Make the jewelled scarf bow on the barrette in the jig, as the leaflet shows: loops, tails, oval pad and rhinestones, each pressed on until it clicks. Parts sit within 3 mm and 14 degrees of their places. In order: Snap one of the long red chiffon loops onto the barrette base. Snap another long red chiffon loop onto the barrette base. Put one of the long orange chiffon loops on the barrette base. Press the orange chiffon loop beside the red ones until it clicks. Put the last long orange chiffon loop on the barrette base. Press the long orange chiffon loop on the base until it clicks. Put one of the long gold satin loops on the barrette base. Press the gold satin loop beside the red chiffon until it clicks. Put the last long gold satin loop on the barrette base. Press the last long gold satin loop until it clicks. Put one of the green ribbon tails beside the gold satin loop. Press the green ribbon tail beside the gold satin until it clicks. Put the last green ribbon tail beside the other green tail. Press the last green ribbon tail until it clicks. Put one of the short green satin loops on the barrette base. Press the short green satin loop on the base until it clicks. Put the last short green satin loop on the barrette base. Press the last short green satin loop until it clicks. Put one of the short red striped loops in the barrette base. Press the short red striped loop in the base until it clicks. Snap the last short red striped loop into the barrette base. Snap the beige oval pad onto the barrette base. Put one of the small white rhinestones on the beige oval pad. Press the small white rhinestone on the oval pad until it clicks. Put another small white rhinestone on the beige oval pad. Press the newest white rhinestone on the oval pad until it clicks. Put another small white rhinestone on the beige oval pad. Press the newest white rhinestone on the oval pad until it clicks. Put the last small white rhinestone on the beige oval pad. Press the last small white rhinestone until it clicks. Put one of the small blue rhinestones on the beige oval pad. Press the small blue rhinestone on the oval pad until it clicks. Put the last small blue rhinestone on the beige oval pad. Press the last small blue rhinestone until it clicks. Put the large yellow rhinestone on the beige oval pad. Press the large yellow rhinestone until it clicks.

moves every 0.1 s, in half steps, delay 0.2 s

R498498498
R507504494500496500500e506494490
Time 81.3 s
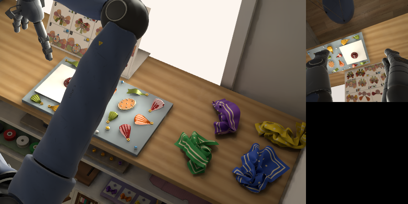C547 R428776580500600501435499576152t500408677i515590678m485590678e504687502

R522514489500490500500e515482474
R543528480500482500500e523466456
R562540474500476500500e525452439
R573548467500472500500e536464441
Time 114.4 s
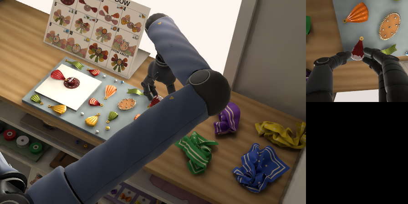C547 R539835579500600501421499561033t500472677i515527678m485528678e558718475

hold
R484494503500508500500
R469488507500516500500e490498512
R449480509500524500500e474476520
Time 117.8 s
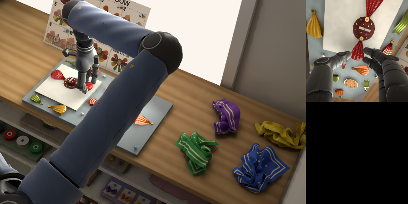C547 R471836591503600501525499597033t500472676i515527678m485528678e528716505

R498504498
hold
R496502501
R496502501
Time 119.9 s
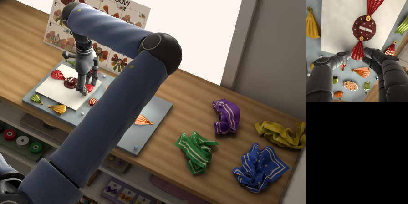C547 R471838591504600501525498597033t500472676i515527678m485528678e528718506

R498496500
R498494498
R498492498
hold
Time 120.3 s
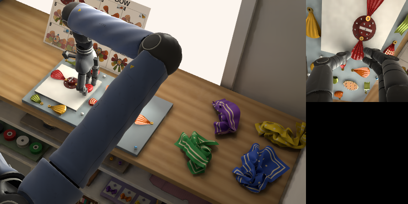C547 R471838591504600501525499597033t500472676i515527678m485528678e528718506

hold
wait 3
R498496500
R498494500
R498494498
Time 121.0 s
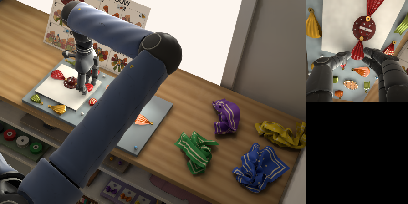C547 R471837591504600501525499597033t500472676i515527678m485528678e528717506

R498496498
hold
hold
hold
R498500500
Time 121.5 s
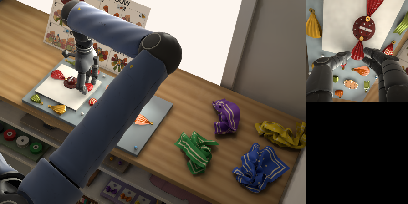C547 R471836591504600501525499597033t500472676i515527678m485528678e528717506

R498502500
R498504498
R498504498
R498504498
R498504500
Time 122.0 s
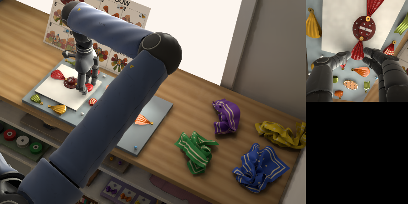C547 R471837591504600501525499597033t500472676i515527678m485528678e528718506

hold
hold
R498500498
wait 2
Rt500505499i500496499m500495499
Rt500500501i500499500m500499500
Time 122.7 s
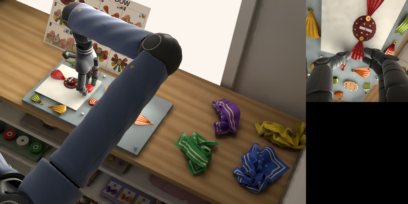C547 R471838591504600501525498597034t500471677i515527678m485528678e528718506

Rt500498500i500502500m500502500
Rt500497500i500503500m500503500
Rt500496500i500504500m500504500
Rt500492500i500507500m500506500
Rt500491500i500508500
Rt500491500i500508500
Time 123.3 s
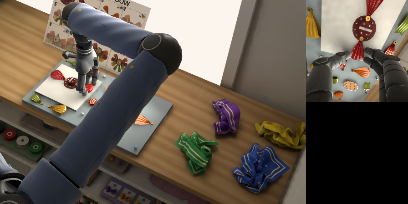C547 R471838591504600500525499597041t500468676i515531678m485532678e528718506

hold
Ri500504500
Ri500502500m500499499
R500496498t500504500i500497500m500497499
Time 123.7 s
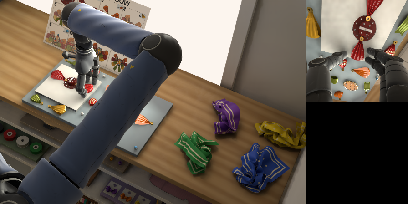C547 R471838591504600500525499597053t500461676i515538678m485535678e528718506

R500492498t500508499i500493500m500494499
R498486498t500511498i500492499m500493499
R496478499t500499500i500501500m500503500
R496472499m500505501
R498474500i500504501e499484494
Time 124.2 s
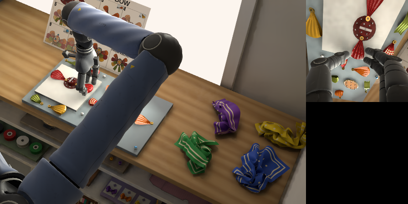C547 R471836590504600500525499597040t500469675i515531677m485530677e528717506

R500480500t500498501
R500488500
hold
hold
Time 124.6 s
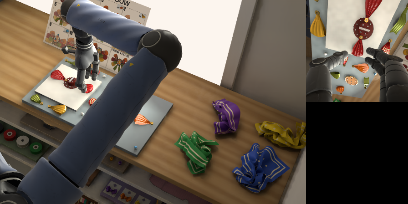C547 R471832591504600501525499597050t500463677i515536678m485535678e528714505

hold
R496502499
R496508499
R498514498
R500520500
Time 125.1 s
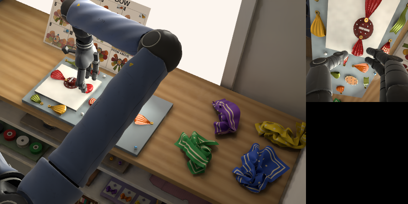C547 R471832591504600500525499597050t500463677i515536678m485535678e528715505

R498520500
R498516498
R498510498
R498504498
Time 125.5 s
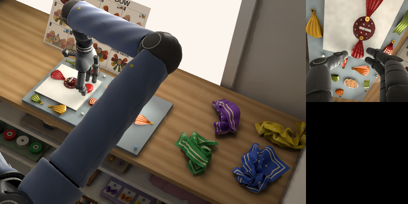C547 R471836591504600500525499597050t500463677i515536678m485535678e528717506

hold
hold
Rt500504500i500496500m500496500
Rt500505500i500495500m500495500
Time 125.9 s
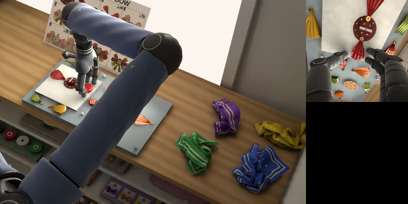C547 R471838591504600500525499597050t500463677i515536678m485535678e528718506

Rt500505500i500495500m500495500
Rt500505500i500495500m500495500
Rt500505500i500495500m500495500
Rt500505500i500495500m500495500
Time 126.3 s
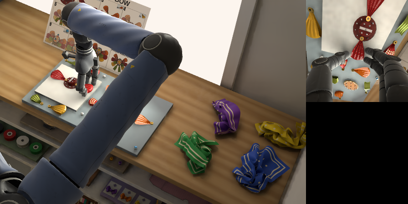C547 R471838591504600500525499597039t500469677i515530678m485530678e528718506

Rt500501500i500495500m500499500
Rt500503499i500499499m500498499
Rt500506498i500497499m500495498
Rt500509497i500495498m500493498
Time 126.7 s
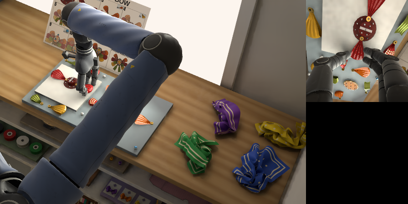C547 R471838591504600500525499597035t500470677i515527678m485528679e528718506

hold
Ri500494499
hold
Rm500493498
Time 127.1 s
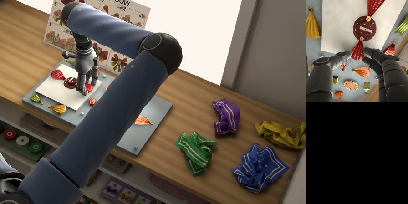C547 R471838591504600501525499597033t500472676i515527678m485528678e528718506

hold
R498500498500502500500
hold
R498498498500504500500
R497498497500506500500
R497500497500506500500
